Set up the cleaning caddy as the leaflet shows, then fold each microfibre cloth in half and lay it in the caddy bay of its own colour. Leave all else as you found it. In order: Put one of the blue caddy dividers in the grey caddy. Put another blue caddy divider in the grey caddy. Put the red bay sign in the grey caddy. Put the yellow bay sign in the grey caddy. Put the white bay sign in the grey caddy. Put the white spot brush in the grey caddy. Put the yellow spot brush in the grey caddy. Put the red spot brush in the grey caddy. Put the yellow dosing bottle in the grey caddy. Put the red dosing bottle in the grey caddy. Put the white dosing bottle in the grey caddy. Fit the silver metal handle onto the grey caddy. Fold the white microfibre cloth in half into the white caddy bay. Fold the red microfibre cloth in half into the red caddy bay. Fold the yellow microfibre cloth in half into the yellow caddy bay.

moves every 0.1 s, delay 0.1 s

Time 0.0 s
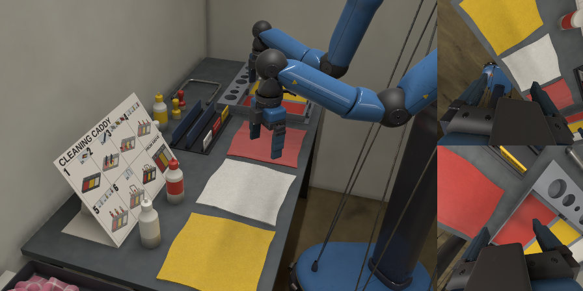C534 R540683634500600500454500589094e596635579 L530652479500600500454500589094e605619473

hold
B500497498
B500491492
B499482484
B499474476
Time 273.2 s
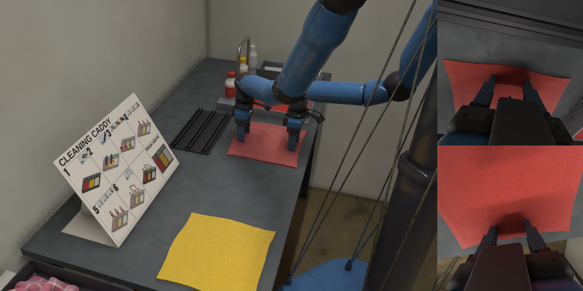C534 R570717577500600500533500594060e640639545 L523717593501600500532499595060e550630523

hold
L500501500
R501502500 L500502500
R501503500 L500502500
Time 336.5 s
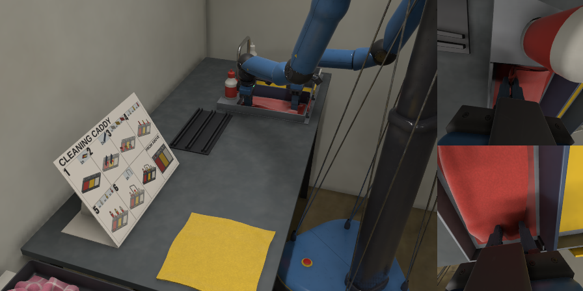C534 R582715650501600500532500595037e650637612 L531714651508596525531473591008e565636570

R501502501500500500497
hold
R501502501500500500497
hold
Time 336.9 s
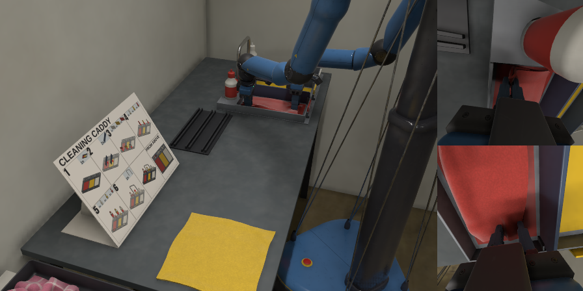C534 R582715650500600500532500595030e650637612 L531714651509596525531473591008e565636570

R500502500501500499497
hold
R501502500500500500497
hold
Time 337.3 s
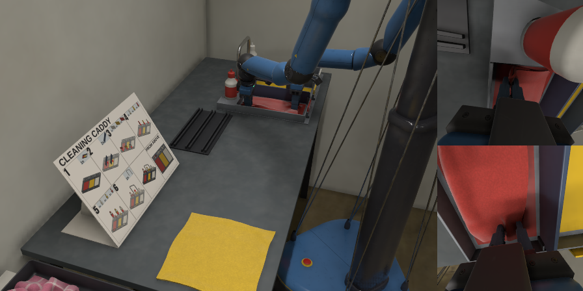C534 R582715650501600500532499595028e650637612 L531714651508596525531473591008e566636570

R501502500500500500497
hold
R501502500500500499497
hold
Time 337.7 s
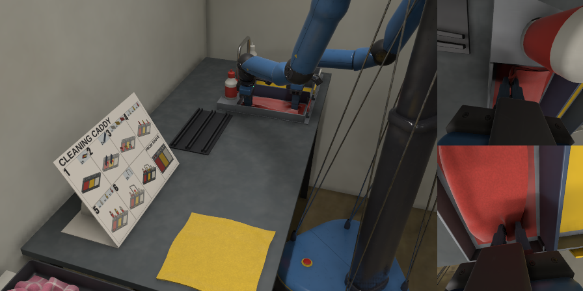C534 R582715650500600500532500595021e650637612 L531714651509596525531473591008e565636570

R500502500500501500497
hold
R501502501500500500497
hold
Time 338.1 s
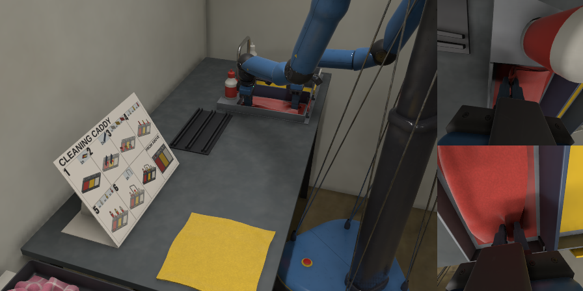C534 R582715650500600500533500595019e650637612 L531714651509596525531473591008e566636570

R500502500500500499497
hold
R501502500500500500497
hold
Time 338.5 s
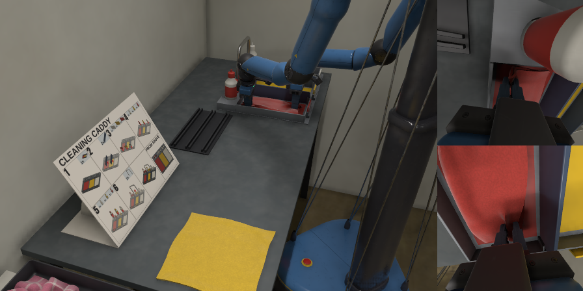C534 R582715650501600500532500595015e649637612 L531714651509596525531473591008e565636570

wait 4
R500503500
hold
R501502500
hold
hold
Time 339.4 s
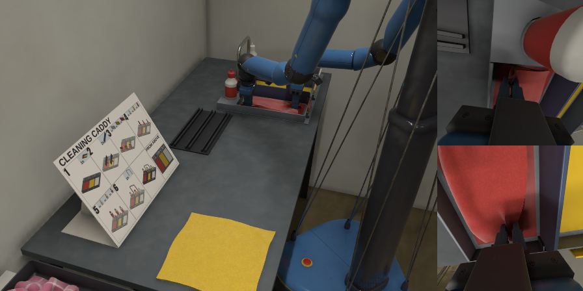C534 R582715650500600500532500595014e650637612 L531714651508596525531473591008e566636570

R501502500
hold
hold
R500502500500500500493
R500502500500500500493
R501502500500500500493
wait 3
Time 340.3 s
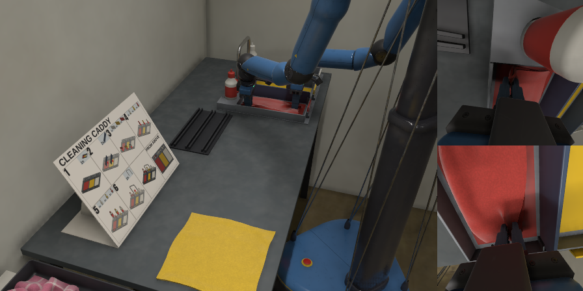C534 R582715650500600500532500595007e650637612 L531714651508596525531473591008e565636570

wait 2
R500499500
R500497500
R499494499
R499490498
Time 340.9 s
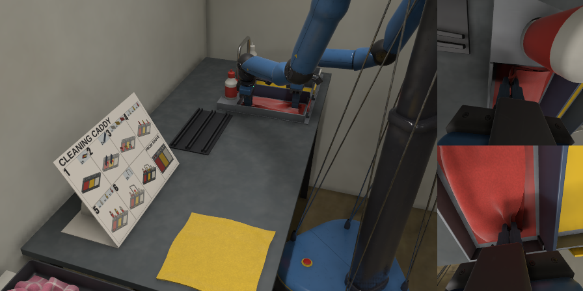C534 R582714650500600500532500595006e650637612 L531714651509596525531473591008e565636570

R498489498
R496489497
R495489497501500502500
R494489497502500504500
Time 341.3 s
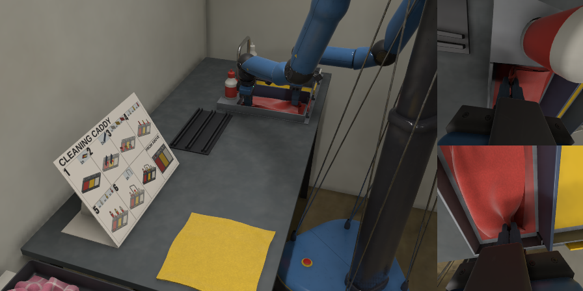C534 R581710649500600500532500595006e650637611 L531714651509596525531473591008e565636570

R493489496502500505500
R491489496501500505500
R492490496501500505500
R493490496502500505500
